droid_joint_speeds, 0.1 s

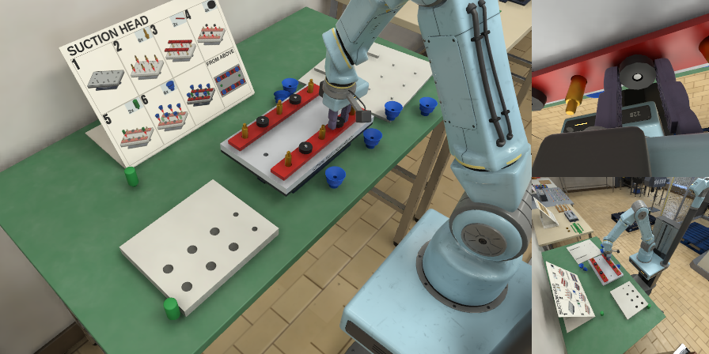R joints -6 25 -26 125 9 39 -36, 445 -100 106, 0 0 -100, -14 -99 0, 28. Torso joints 529. Base. Camera 31 583 769, 46 -50 -73, -74 -67 0

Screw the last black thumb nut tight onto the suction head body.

[-0.46, 0.16, -0.58, -0.07, 0.37, 0.10, 1.64, 1.00, 0.000, 0.000, 0.000, 0.00]
